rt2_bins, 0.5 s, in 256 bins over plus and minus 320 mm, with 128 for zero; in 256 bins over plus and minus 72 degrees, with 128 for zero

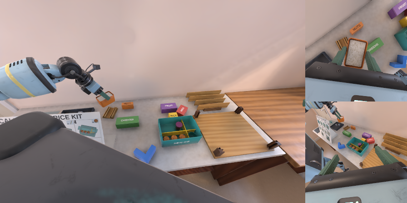R 391 -294 1245, 23 83 -50, 97 -26 0, 110. L 413 445 1076, 37 -14 -92, -36 -93 0, 58. Base. Camera 95 30 1444, 68 26 -68, 36 -93 0

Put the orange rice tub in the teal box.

0 128 128 128 128 128 128 0 139 76 123 127 128 102 126 128 128 128
